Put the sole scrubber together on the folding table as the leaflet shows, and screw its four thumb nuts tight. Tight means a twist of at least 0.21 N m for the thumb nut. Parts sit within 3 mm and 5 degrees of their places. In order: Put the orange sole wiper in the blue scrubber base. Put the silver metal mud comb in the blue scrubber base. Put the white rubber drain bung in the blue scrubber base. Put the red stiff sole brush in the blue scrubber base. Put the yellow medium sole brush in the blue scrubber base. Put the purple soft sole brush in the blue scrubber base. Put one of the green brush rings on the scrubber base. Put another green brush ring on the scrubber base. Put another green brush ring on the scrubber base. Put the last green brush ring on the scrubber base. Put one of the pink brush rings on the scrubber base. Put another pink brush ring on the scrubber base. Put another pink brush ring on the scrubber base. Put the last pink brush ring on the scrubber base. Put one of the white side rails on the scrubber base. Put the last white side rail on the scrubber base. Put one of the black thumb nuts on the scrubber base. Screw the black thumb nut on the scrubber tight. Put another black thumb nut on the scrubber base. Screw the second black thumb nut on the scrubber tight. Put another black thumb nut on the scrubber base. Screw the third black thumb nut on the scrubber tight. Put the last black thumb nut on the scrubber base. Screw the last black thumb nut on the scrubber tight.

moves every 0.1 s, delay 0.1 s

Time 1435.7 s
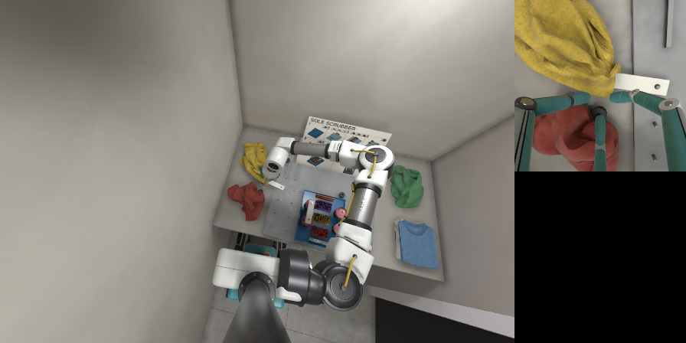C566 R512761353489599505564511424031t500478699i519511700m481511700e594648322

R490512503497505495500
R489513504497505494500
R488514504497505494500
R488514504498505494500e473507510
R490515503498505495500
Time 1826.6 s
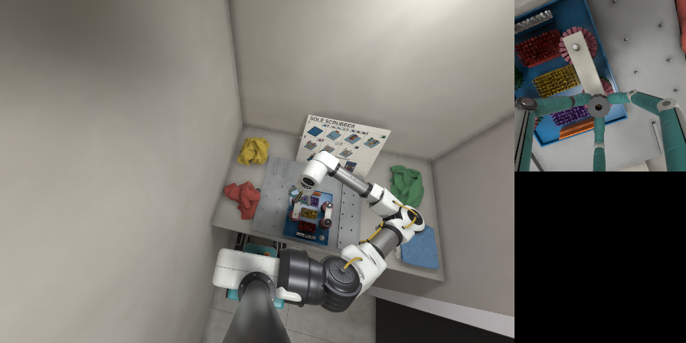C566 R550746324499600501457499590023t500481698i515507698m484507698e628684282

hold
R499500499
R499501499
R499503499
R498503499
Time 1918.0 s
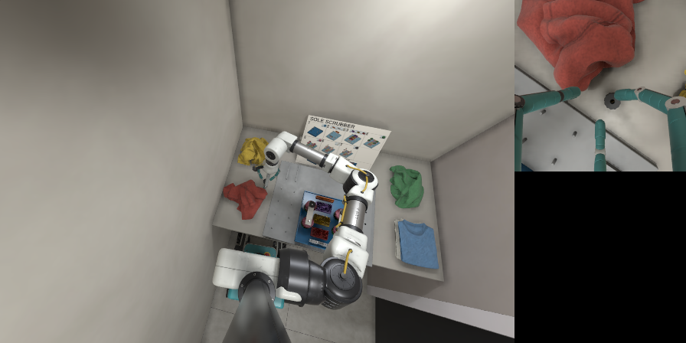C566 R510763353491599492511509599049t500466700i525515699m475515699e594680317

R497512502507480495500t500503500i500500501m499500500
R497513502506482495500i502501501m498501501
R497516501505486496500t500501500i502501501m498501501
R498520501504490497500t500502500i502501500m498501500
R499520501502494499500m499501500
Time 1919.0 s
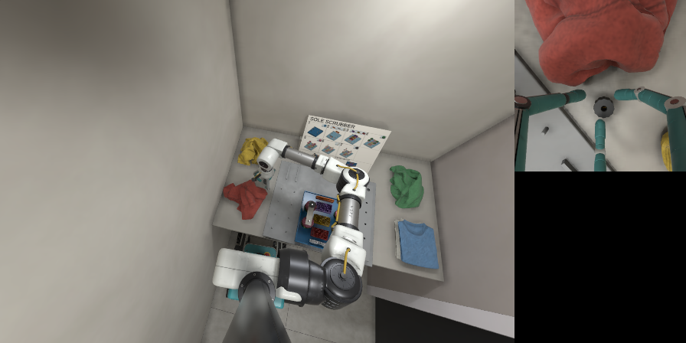C566 R510774355499600500482500598046t500470699i525514699m475515699e590682319

R499499499
hold
R500500502
R502502507
R503504509
R502506507
R501508503
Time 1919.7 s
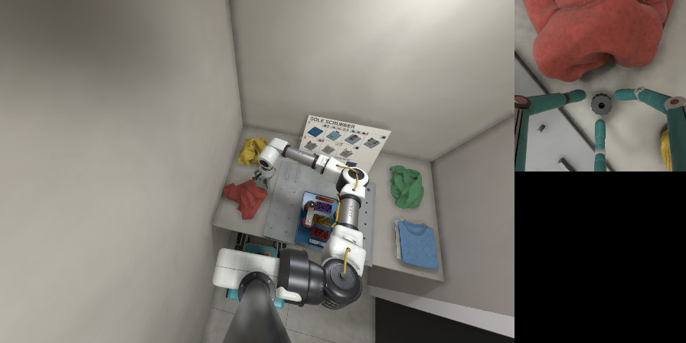C566 R510775357499600500482500598046t500470699i525514699m475515699e589682319

R500509500
R499508499
hold
hold
hold
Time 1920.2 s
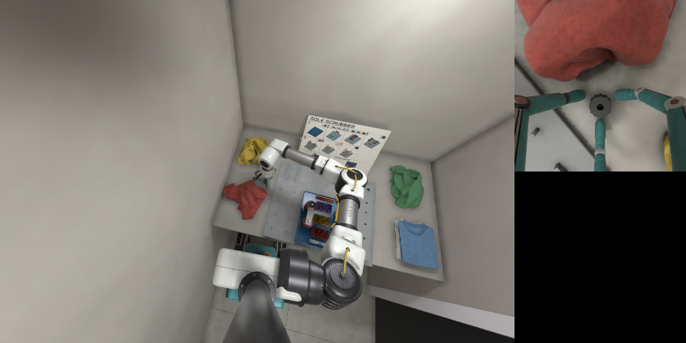C566 R511778357499600500482500598046t500470699i525514699m475515699e589684318

R499500499
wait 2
R499499499
Rt500505500i495497500m505497500
Rt500511500i490495500m510494500
Rt500512500i490494500m510494500
Rt500507500i495497500m505497500
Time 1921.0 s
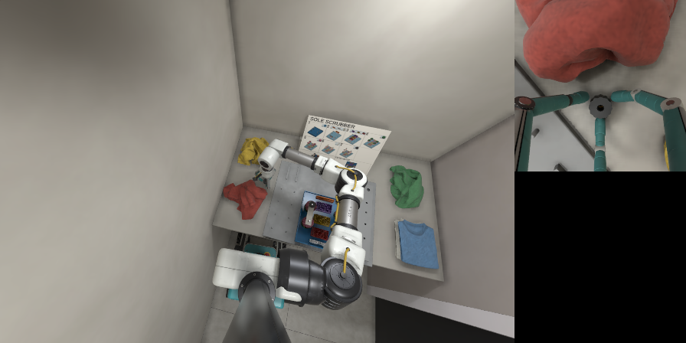C566 R511779357499600500482500598031t500478699i519511700m481511700e589684318

Rt500505498i492496497m507496497
Rt500512495i483490493m517490493
Rt500519492i474485488m526485488
Ri475485489m525486489
Rt500518494
hold
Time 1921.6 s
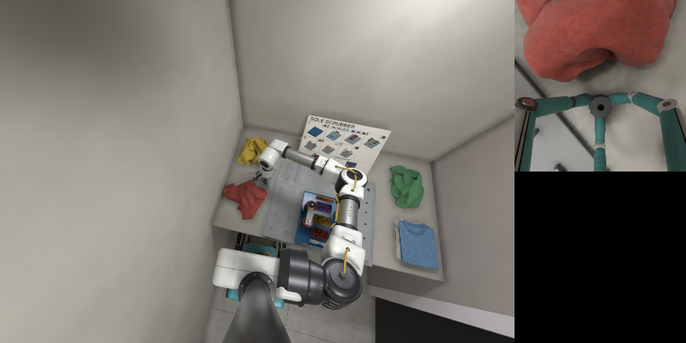C566 R511779357499600500482500598024t500482698i516510699m484509699e589684318

hold
hold
R499492499
R499484499
R499473499
R499464499i475484489m525488490
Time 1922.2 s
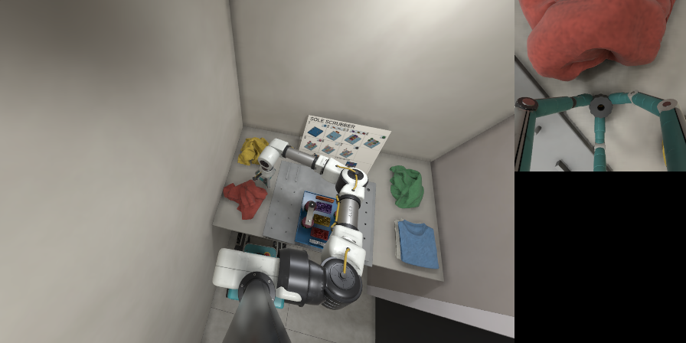C566 R511775357499600500482500598024t500482698i516510699m484509699e590682319

R501457497
R504453493
R511454485500498499500
R516457477
R520459472500497500500
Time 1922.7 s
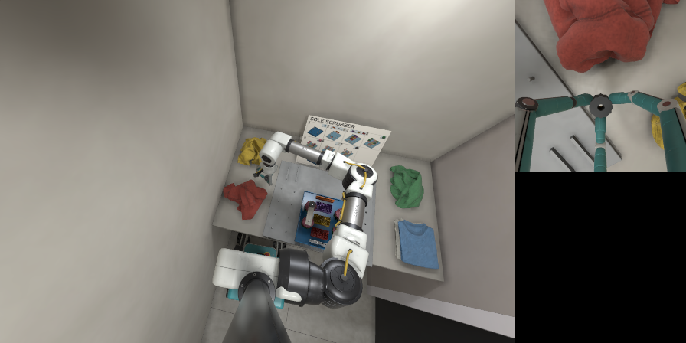C566 R514758353500600501480499598024t500482698i517510699m484510699e596673318

R521460469500497500500
R521461468499496500500
R521462466499496499500
R523468465499496499500
R527476463499497499500
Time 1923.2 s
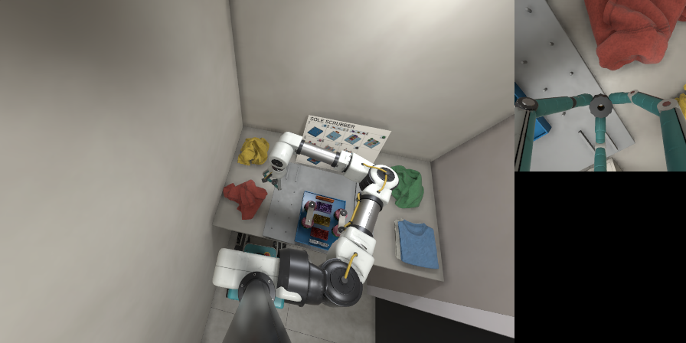C566 R522742341499600501476499597024t500482698i517510699m484510699e607666312

R531486460499497500500
R533492458499497500500
R534495457499497500500
R533495457499497499500
R534496458499497499500
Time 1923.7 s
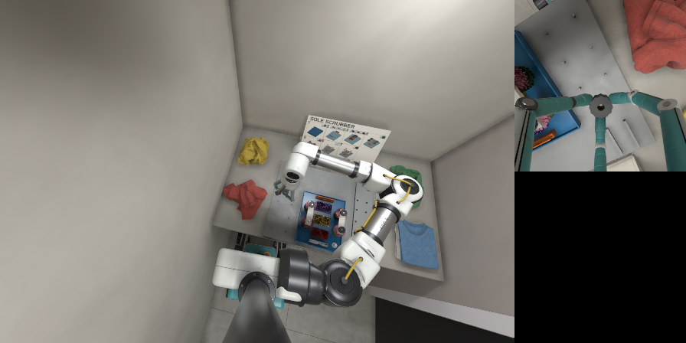C566 R536739324499600501472499596024t500482698i517510699m484510699e622663299

R534497458500497499500
R535499459500497500500
R535501459
R534503459499498500500t500516495
R532505460
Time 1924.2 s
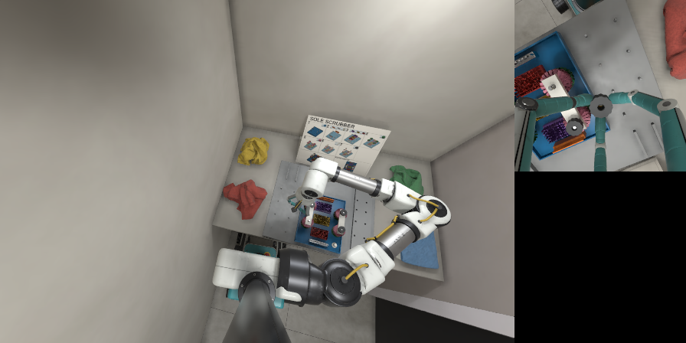C566 R550739308499600501468499595024t500482698i517510699m484509699e635662280

R529506463499498499500
R525507467499498499500
R518509475499495499500
R512511483500493499500
R505511491500492500500
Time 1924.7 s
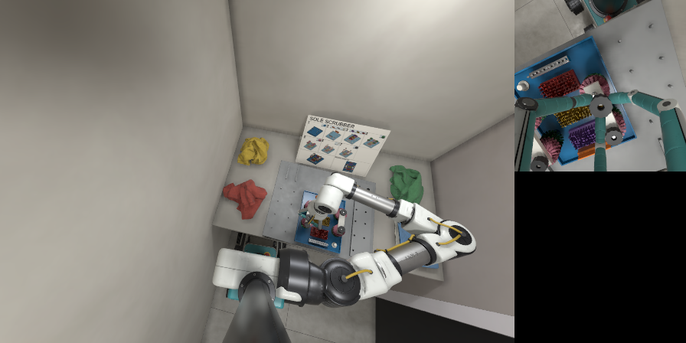C566 R559742297500600500464500593024t500482698i517510699m484509699e641661265

R501509495500493500500
R499505497500495500500i474485488
hold
hold
hold
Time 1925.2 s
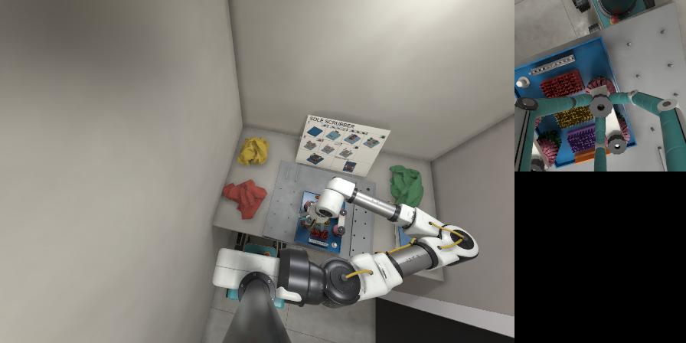C566 R560745295500600500457499590024t500482698i516510699m484510699e641661261

R499500500
R499501500
R499502500
R499503500
hold
R498502500
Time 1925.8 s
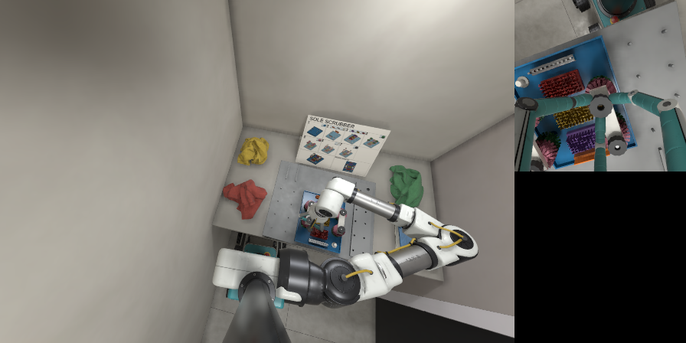C566 R560746295499600500457499590024t500482698i516510699m484510699e641662261

hold
hold
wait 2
R499500499
R499502499
R499503498
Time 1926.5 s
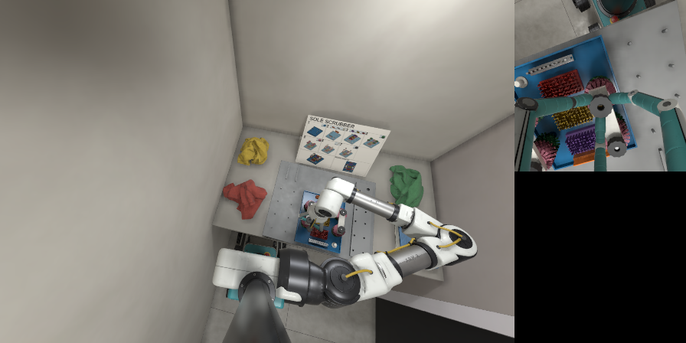C566 R560747295499600500457499590024t500482698i516510699m484510699e641662261

R499503498
R499502499
Rt500514496
Rm523490491
hold
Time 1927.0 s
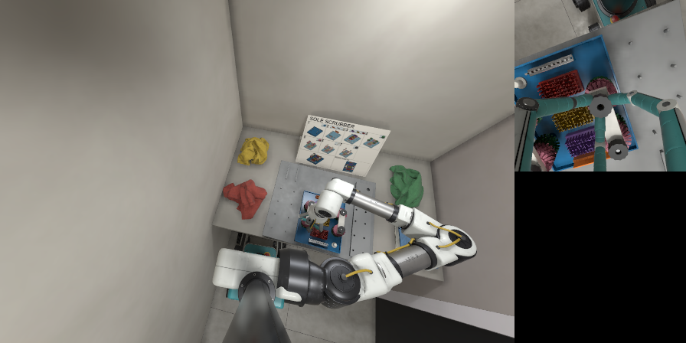C566 R560748295500600500457499590021t500483698i515509698m486508698e641663261

hold
R499499499500523500500
R499499499500546500500e502499494
R498499498500565500500
R498499498500571500500
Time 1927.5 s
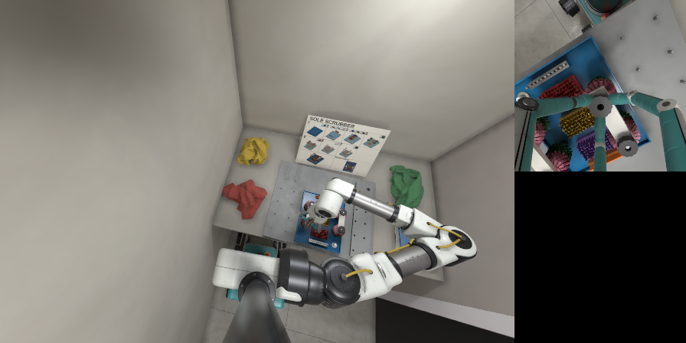C566 R560748295500600500484500599021t500483698i515509698m486508698e641662261

R498499498500573500500
R498499498500574500500
R498499498500574500500e501501494
R498499499500574500500
R498499499500574500500
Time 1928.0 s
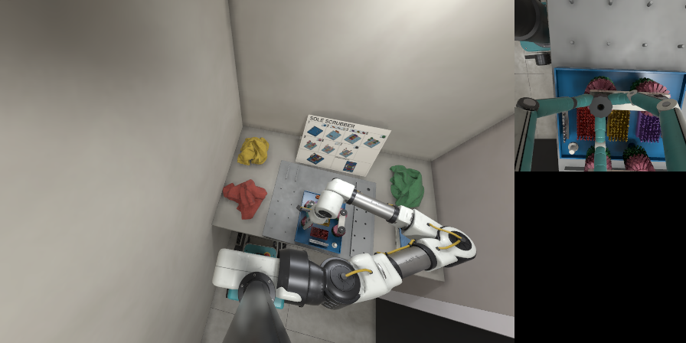C566 R561747296500600500582500557021t500483698i515509698m486508698e641663260

R498499499500575499500
R498499499500575499500
R498499500500574499500e500501495
R498499500501574500500
R498499501501574500500
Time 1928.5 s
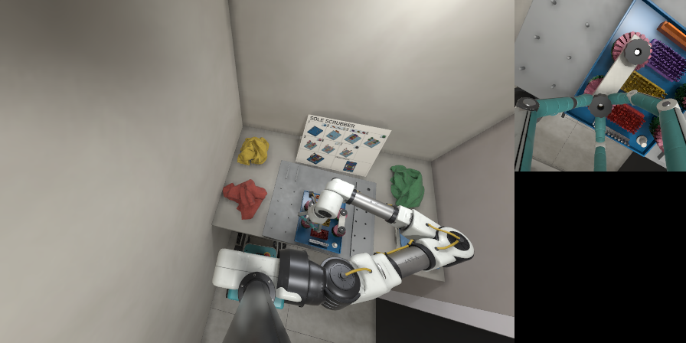C566 R562748297501600500591499459021t500483698i515509698m486508698e641665260

R499500500501575500500
R499500500500575500500
R499499500500574500500e501501495
R499499500500574500500
R499499500500574499500
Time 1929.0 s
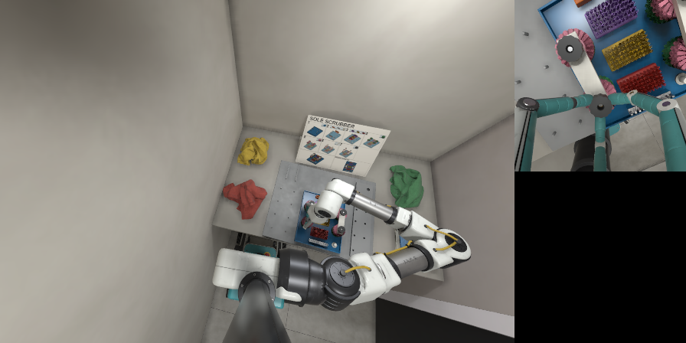C566 R563748296500600499511499401021t500483698i515509698m486508698e641667259

R499499500500575499500
R499499500500575500500
R499499500500574500500e501500492
R500499499500574500500i475485489m523490491
R500499499500574500500
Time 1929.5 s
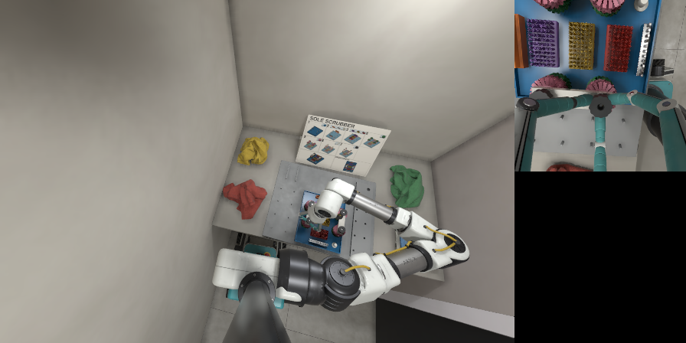C566 R562748295500600499426499432021t500483698i515509698m486508698e641669259

R500500499500575500500
R500500499500571500500
R499499499500551500500
R499499499500529500500
hold
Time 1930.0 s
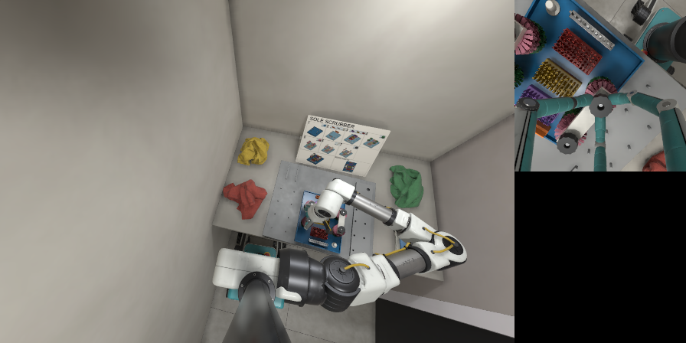C566 R562748295499600500401499517021t500483698i515509698m486508698e641671258

hold
hold
hold
Rt500507498i487492495m512495496
Rt500499500i500500501m500500501
Ri501500500m499500500
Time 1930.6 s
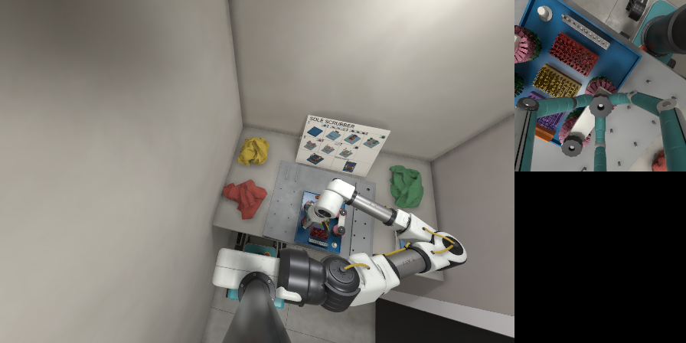C566 R561749295499600500403499523022t500483698i516509699m485509698e641671257

Rt500498500i501500500m499500500
Rt500498500i501500499m499501499
Rt500497500i502501499m499501499
Rt500492501i508504500m492505500
Rt500492501
Rt500493501i506503501m493504501
